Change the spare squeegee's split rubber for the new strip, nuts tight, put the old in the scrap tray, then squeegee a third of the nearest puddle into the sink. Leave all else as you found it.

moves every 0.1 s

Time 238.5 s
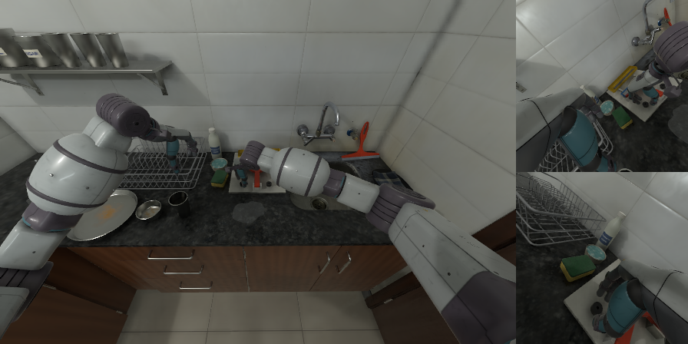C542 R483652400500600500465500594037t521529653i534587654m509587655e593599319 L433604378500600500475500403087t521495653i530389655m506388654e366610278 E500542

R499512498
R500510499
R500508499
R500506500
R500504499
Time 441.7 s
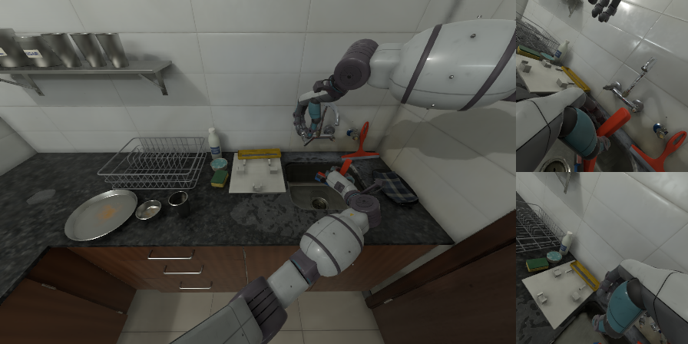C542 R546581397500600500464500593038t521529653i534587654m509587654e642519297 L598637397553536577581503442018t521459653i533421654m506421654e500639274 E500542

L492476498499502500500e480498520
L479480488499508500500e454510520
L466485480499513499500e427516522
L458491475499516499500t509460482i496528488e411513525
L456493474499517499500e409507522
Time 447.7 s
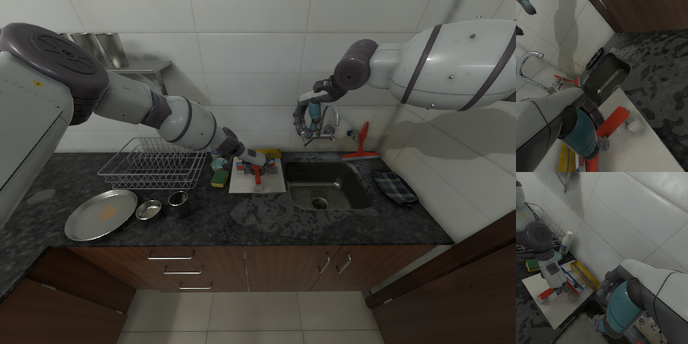C542 R546581397500600500464500593038t521529653i534587654m509587654e642519297 L500648411504596529400505496018t521459653i529421654m505422654e416524332 E500542

hold
hold
hold
L500501499502501500500
L500502499504503501500
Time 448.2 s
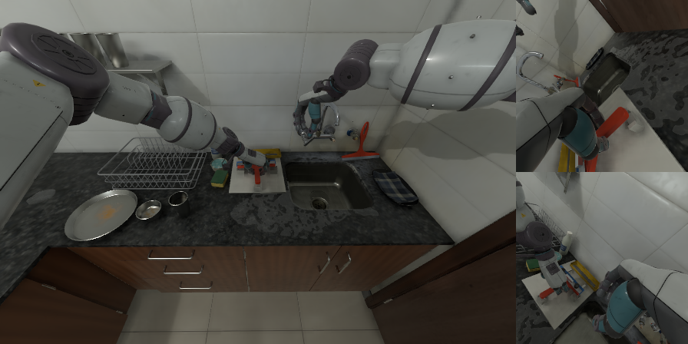C542 R546581397500600500464500593038t521529653i534587654m509587654e642519297 L500648411504595530400505496018t520459653i529421654m505422654e416524332 E500542

L500503498504503501500
L501502499504503501500
hold
hold
hold
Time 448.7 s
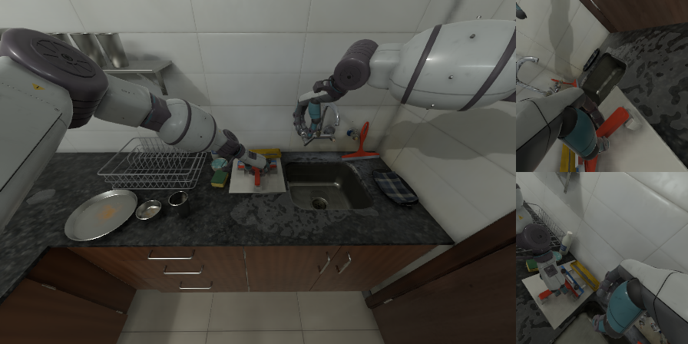C542 R546581397500600500464500593038t521529653i534587654m509587654e642519297 L500649411504594534400504500018t520459653i529421654m505422654e415525331 E500542

L500500498
L499502498
L499503498
L500504500
L500504500
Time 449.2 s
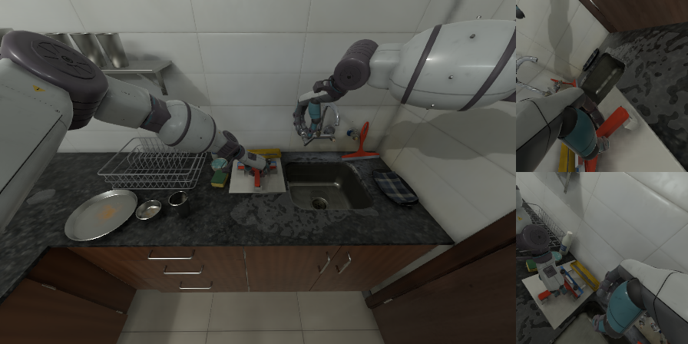C542 R546581397500600500464500593038t521529653i534587654m509587654e642519297 L500651410504594534400504500018t520459653i529421654m505422654e415526332 E500542

L500505500
L500504500
L500502500
L500501500
hold
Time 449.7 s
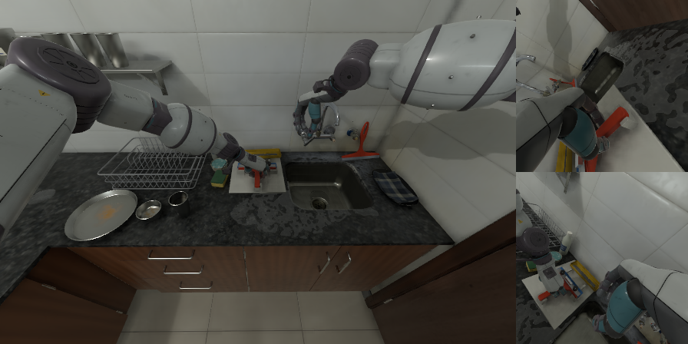C542 R546581397500600500464500593038t521529653i534587654m509587654e642519297 L500653410504594534400504500018t520459653i529421654m505422654e415528332 E500542

hold
hold
L500500500500500500500t503479493i500515495m501507498
Lt501500500i500501500m500501500
Lt500501500i500499500m500499500
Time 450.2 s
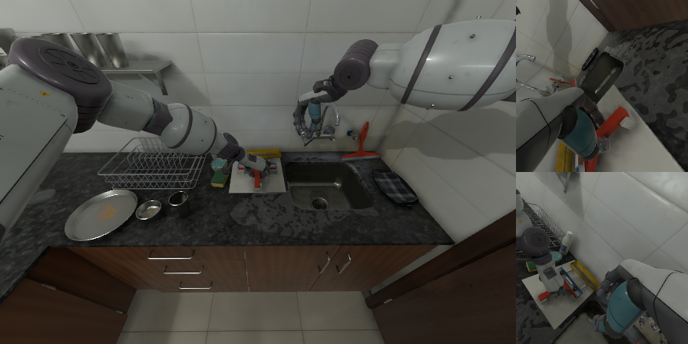C542 R546581397500600500464500593038t521529653i534587654m509587654e642519297 L500653410504594533400504500020t520460653i529421654m505421654e415528332 E500542

hold
Lt500500499i500499500m500499500
Li500499500m500499500
Lt500504500i500495500m500495500
Lt501511500i500490500m500490499
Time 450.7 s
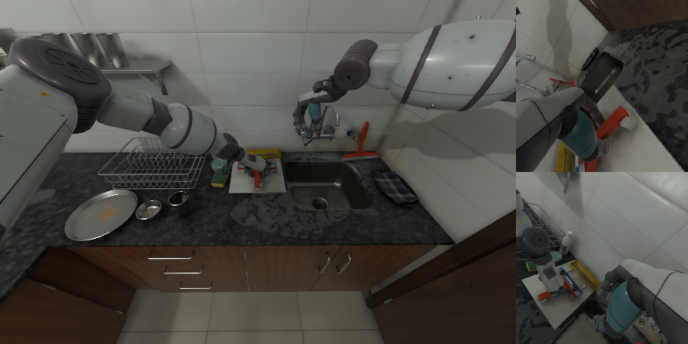C542 R546581397500600500464500593038t521529653i534587654m509587654e642519297 L500653410504594534400504500025t520463653i529418654m505418655e415528332 E500542

Lt501513500i500488500m501489500
Lm501491500
Lt501505500i501496500m501497500
Li501500500
Li501502500m500501500
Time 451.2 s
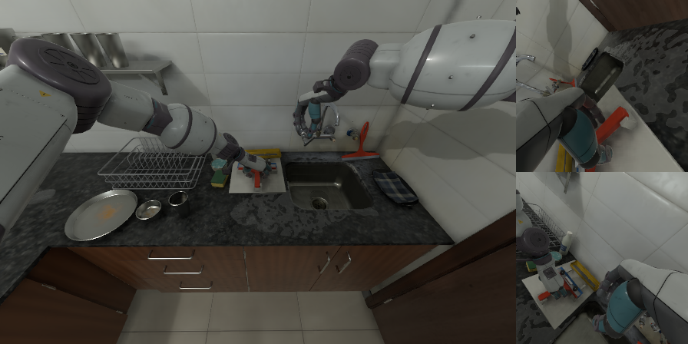C542 R546581397500600500464500593038t521529653i534587654m509587654e642519297 L500653410504594534400504500049t521476653i530406654m506407654e415528332 E500542

Li500502500
L500498500
L500494500
L500486500
L501476499
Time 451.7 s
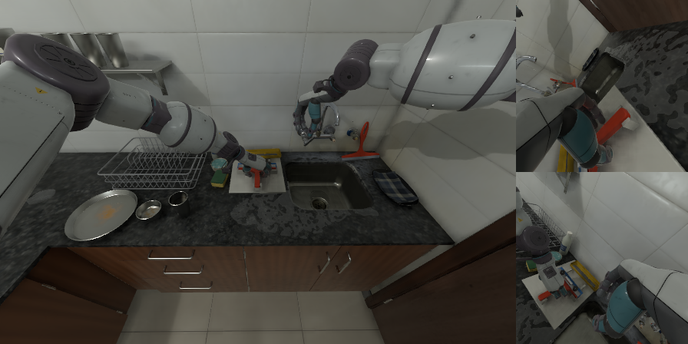C542 R546581397500600500464500593038t521529653i534587654m509587654e642519297 L500650410504594534400504500048t521476653i530408654m506408654e415526331 E500542

L499467497
L495461495
L486460491t500502500i500498500m500498500
L477462484
L470467478t500503500i500497500m500497500
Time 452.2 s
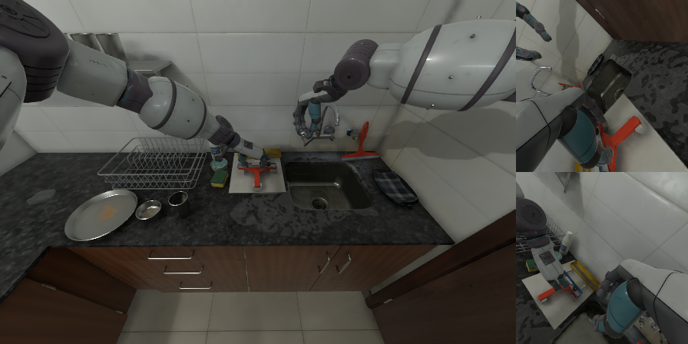C542 R546581397500600500464500593038t521529653i534587654m509587654e642519297 L495632406504594534400504500051t521477653i530407654m506407654e409510326 E500542

L466470474
L467471473t500503500i500497500m500497500e465475473
L468469475e465478472
L468468476t500503500i500497500m500497500e464481470
L468468474e461483466
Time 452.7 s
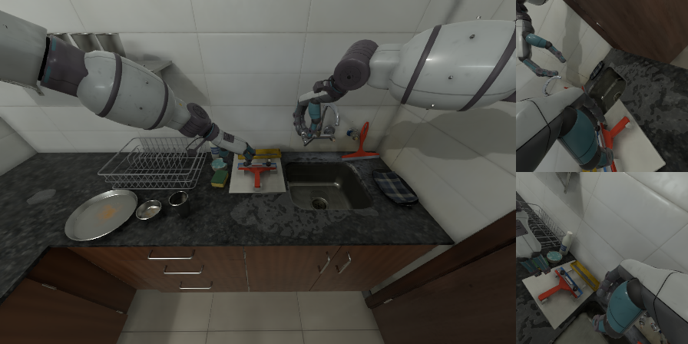C542 R546581397500600500464500593038t521529653i534587654m509587654e642519297 L479616394504594535400504500058t521480653i530403654m506403654e391497311 E500542

L470474475t500503500i500498500m500498500e463490468
L474479480e469495473
L482485489e479497481
hold
hold
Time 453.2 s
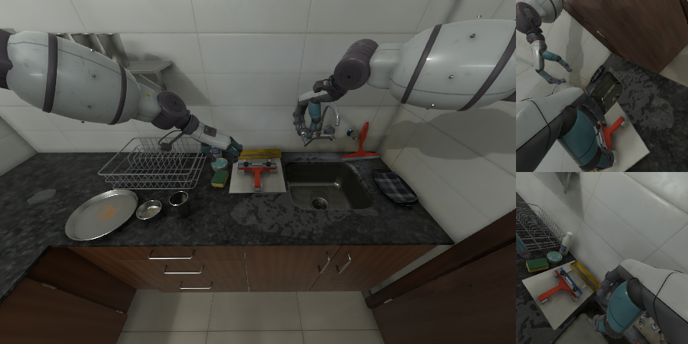C542 R546581397500600500464500593038t521529653i534587654m509587654e642520297 L468606385504594534400504500062t521483653i530401654m506401654e377494300 E500542

L501501501
hold
hold
hold
hold
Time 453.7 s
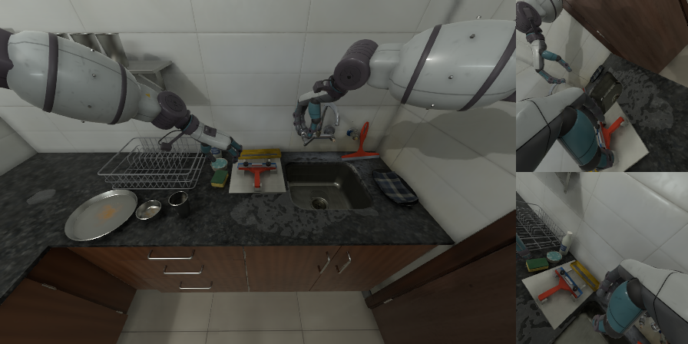C542 R546581397500600500464500593038t521529653i534587654m509587654e642519297 L468606385504594534400504500062t521483653i530401654m506401654e377494300 E500542

hold
hold
hold
hold
hold
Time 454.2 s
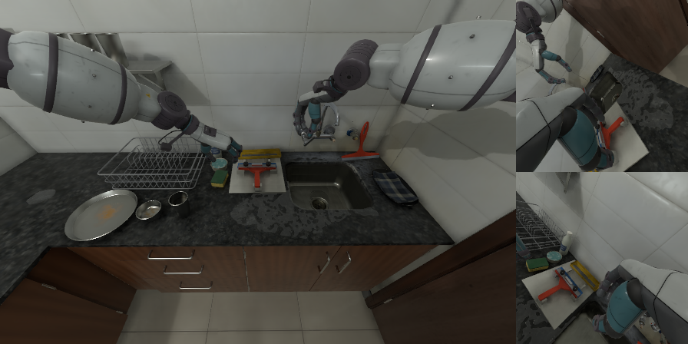C542 R546581397500600500464500593038t521529653i534587654m509587654e642519297 L468607385504594534400504500062t521483653i530401654m506401654e377494299 E500542

hold
hold
hold
hold
hold
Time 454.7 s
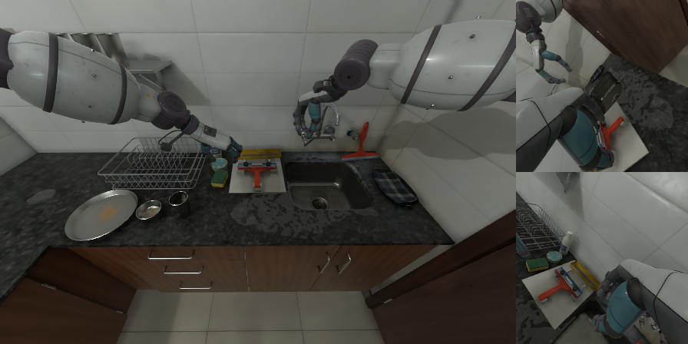C542 R546581397500600500464500593038t521529653i534587654m509587654e642519297 L468606385504594534400504500062t521483653i530401654m506401654e377494300 E500542

done
